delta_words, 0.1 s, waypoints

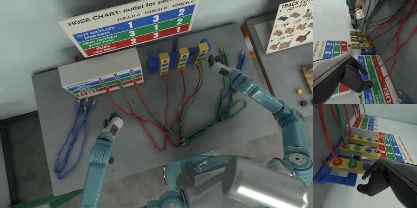R 295 1090 448, -7 48 87, -96 -28 8, 9, tips 15 30 124, 15 64 125, 7 44 74. L -202 1018 130, -44 77 46, -72 0 -69, 10, tips 15 -29 124, 15 -64 126, 7 -43 74. Base. Camera 1274, 0 98 19, 100 0 0

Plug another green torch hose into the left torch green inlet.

R right 34 down 10 away 29 tipaway 5 ccw 4 tipleft 3 close 3t500501500i500499500m500500499 L right 0 cw 1 open 1t500500500i500499500m500500500 B500500500
